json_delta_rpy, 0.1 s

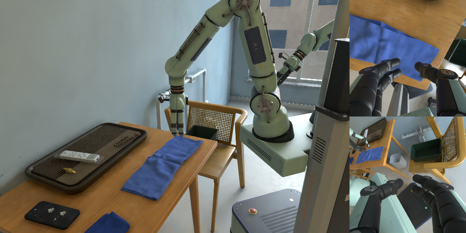R 339 -31 960, 9 66 -75, 67 -60 -44, 21, tips 0 -23 176, 15 21 178, -15 21 178. L 210 557 857, -1 0 -100, 92 -39 -1, 34, tips 0 29 177, 15 -27 179, -15 -28 178. Camera -782 873 1384, 87 -26 -41, -30 -95 -4

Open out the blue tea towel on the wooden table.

{"left": {"position": {"x": 5.8, "y": -6.7, "z": -3.1}, "rotation": {"roll": -0.3, "pitch": -0.1, "yaw": -4.0}}}
